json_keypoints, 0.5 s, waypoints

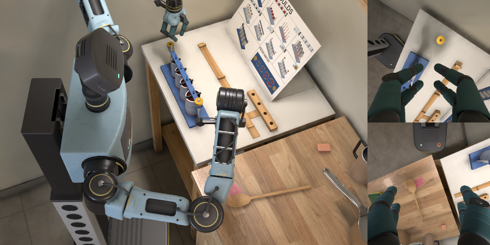R 411 -18 268, 0 0 -100, 0 100 0, 112, tips 19 -66 131, 19 66 131, -19 66 131, -19 -66 131. L 258 521 159, 0 -1 -100, 64 77 0, 18, tips 18 17 131, 19 -17 131, -19 -18 131, -19 18 131. Base. Camera 276 -747 1550, 1 53 -85, 100 -1 0
{"right": {"points": [410.7, -17.2, 387.8, 410.6, -83.4, 268.0, 410.5, 48.3, 267.6], "thumb": [18.6, -65.8, 131.2], "index": [18.6, 65.7, 131.2], "middle": [-18.6, 65.7, 131.2], "ring": [-18.6, -65.7, 131.2]}, "left": {"points": [258.1, 521.6, 279.2, 270.6, 535.6, 159.1, 246.1, 506.0, 159.2], "thumb": [18.4, 17.2, 131.2], "index": [18.6, -17.5, 130.9], "middle": [-18.6, -18.0, 131.2], "ring": [-18.6, 17.9, 130.9]}, "base": [0.0, 0.0, 0.000]}

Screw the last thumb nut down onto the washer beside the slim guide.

{"right": {"points": [410.8, -17.4, 387.8, 410.8, -83.5, 267.9, 410.7, 48.2, 267.6]}, "left": {"points": [237.6, 591.4, 216.0, 231.6, 609.8, 96.0, 244.2, 573.2, 96.0], "thumb": [18.1, 17.7, 131.5], "middle": [-18.6, -17.6, 131.3], "ring": [-18.6, 17.5, 130.9]}}
